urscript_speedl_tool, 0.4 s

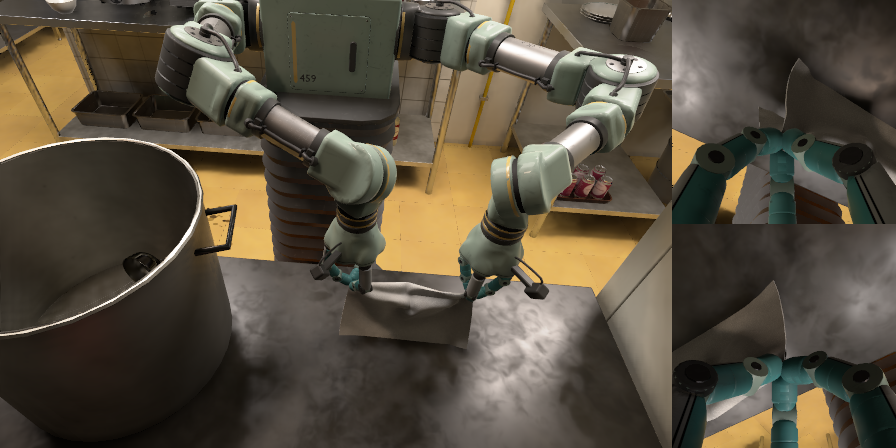R 42 572 449, 1 100 3, -40 -2 92, 0, tips 0 -10 143, 5 3 141, -5 3 141. L 251 571 429, 0 100 3, -56 2 -83, 0, tips 0 6 148, 7 -5 148, -7 -6 147. Camera 693, 2 70 72, 100 -3 0

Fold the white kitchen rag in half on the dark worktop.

speedl(in_tool([-0.070, 0.126, -0.020, -0.05, -0.05, 0.00]), a=5) # right
rq_move(218) # right
set_thumb([0.000, 0.000, 0.000]) # right
set_index([0.000, 0.000, 0.000]) # right
set_middle([0.000, 0.000, 0.000]) # right
speedl(in_tool([-0.071, -0.130, -0.023, 0.03, -0.04, 0.00]), a=5) # left
rq_move(170) # left
set_thumb([0.000, 0.000, 0.000]) # left
set_index([0.000, 0.000, 0.000]) # left
set_middle([0.000, 0.000, 0.000]) # left
